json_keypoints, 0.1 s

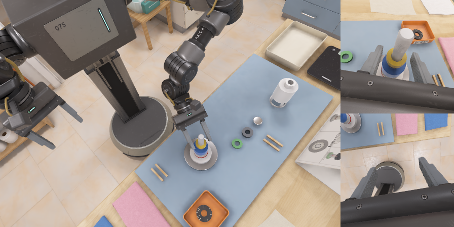R 486 -198 402, 25 7 -96, 26 -97 0, 80. L 653 108 162, 83 -14 -54, -17 -98 0, 54. Base. Camera 831 -43 840, -44 17 -88, 57 81 -12
{"right": {"points": [455.3, -206.3, 517.7, 472.8, -149.7, 401.9, 498.8, -246.3, 401.9]}, "left": {"points": [553.7, 125.7, 227.5, 646.6, 72.0, 162.3, 659.5, 144.9, 162.6]}, "base": [0.0, 0.0, 0.000]}

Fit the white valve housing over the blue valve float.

{"right": {"points": [455.4, -206.3, 517.7, 472.8, -149.7, 402.0, 498.8, -246.3, 401.8]}, "left": {"points": [550.2, 126.4, 228.6, 643.0, 72.6, 163.3, 655.9, 145.5, 163.6]}, "base": [0.2, 0.0, 0.000]}
